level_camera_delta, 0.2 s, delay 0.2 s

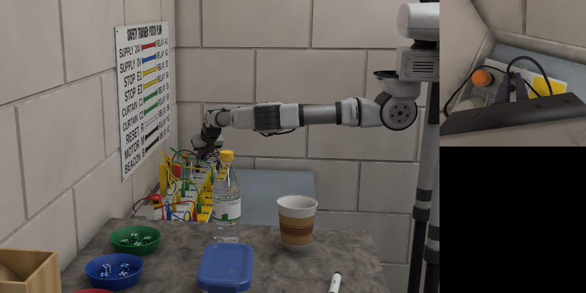R -71 563 2041, -24 79 57, 92 0 38, 12. Base. Camera 641, 0 25 97, 100 0 0

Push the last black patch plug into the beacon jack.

R500500476500500500488 B500500500
